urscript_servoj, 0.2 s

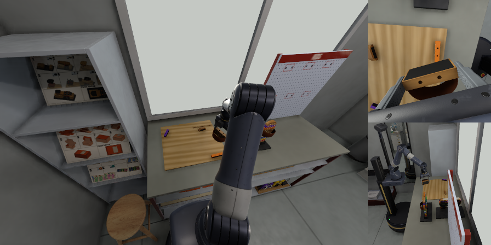R joints 26 43 77 0 60 43, 511 -218 237, 0 0 -100, -93 -36 0, 95. Torso joints 592. Base. Head -12 43. Camera 23 136 843, 72 -15 -68, -20 -98 0
servoj([0.4515, 0.7433, 1.3524, 0.0030, 1.0449, 0.7545])
rq_move(34)
set_torso([0.592])
set_base([0.000, 0.000, 0.0000])
set_head([-0.2048, 0.7493])

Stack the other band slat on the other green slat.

servoj([0.5300, 0.7671, 1.2241, 0.0024, 1.1511, 0.3712])
rq_move(60)
